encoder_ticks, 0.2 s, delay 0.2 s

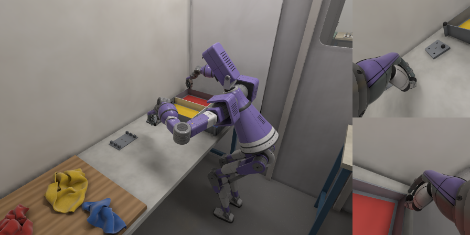R joints 124 53 -95 62 73 -54 33, 688 -420 886, 0 0 -100, 96 -29 0, 26, tips 15 26 125, 22 67 126, 4 66 126, -13 66 122. L joints 101 80 -59 119 69 -70 38, 503 323 931, -1 0 -100, -100 4 1, 11, tips 14 -34 124, 21 -60 125, 4 -59 126, -13 -54 122. Torso joints 331. Base. Camera -372 1278 1760, 50 -69 -52, -82 -57 -2
3460,2646,963,2756,2880,1434,2429,26,15,26,125,22,67,126,4,66,126,-13,66,122,3192,2960,1373,3407,2836,1253,2481,11,14,-34,124,21,-60,125,4,-59,126,-13,-54,122,331,0,0,2048

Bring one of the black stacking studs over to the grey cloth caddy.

3460,2647,963,2756,2880,1434,2429,34,15,22,125,21,72,126,4,71,126,-13,72,122,3192,2960,1373,3407,2836,1253,2481,0,16,-52,118,21,-49,121,4,-52,123,-13,-54,122,331,0,0,2048
